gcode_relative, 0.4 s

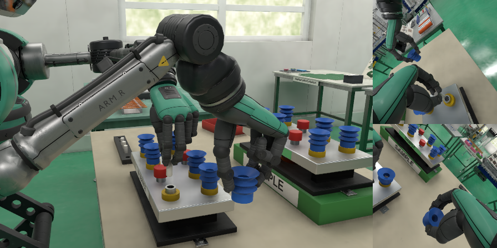R 459 -445 175, -1 1 -100, 97 23 -1, 29, tips 16 23 124, 25 65 125, 8 68 125, -10 43 56, -22 42 51. L 397 -269 152, 0 -6 -100, -13 99 -6, 4, tips 15 -36 125, 23 -53 125, 6 -56 126, -10 -42 58, -22 -41 53. Base. Camera 244 -836 373, 31 92 -26, 95 -32 0

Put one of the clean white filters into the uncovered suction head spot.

T1 G91 G1 X0.0 Y0.0 Z0.0 A0.0 B0.0 C0.0 S13.4
T2 G91 G1 X-0.9 Y-2.0 Z-10.5 A0.0 B0.0 C0.0 S0.0
T2 M100 (thumb) -1.1 1.7 0.9
T2 M100 (ring) 0.0 0.0 1.3
T2 M100 (little) 0.7 1.1 0.0
